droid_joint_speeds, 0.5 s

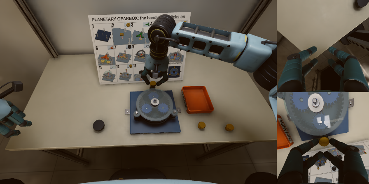R joints 86 27 -89 91 -93 89 164, 489 -77 96, 0 0 -100, 18 98 0, 25, tips 18 -18 131, 19 24 131, -19 9 128, -19 -6 127. L joints 117 109 -110 139 -91 101 -99, 289 371 134, 0 0 -100, -65 -76 0, 28, tips 19 22 131, 19 -23 131, -19 -22 131, -19 21 131. Torso joints 699. Base. Head -1 56. Camera 124 0 537, 56 -1 -83, -2 -100 0

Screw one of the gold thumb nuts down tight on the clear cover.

[0.01, -0.10, -0.02, -0.03, 0.01, 0.00, -1.87, 0.72, 0.000, -0.008, 0.000, 0.000, -0.005, -0.001, 0.000, 0.021, 0.004, 0.000, -0.027, 0.006, 0.00, 0.00, 0.00, 0.00, 0.00, 0.00, 0.00, 0.75, 0.000, 0.000, 0.000, 0.000, 0.000, 0.000, 0.000, 0.000, 0.000, 0.000, 0.000, 0.000, 0.000, 0.000, 0.000, 0.000, 0.00, 0.00]
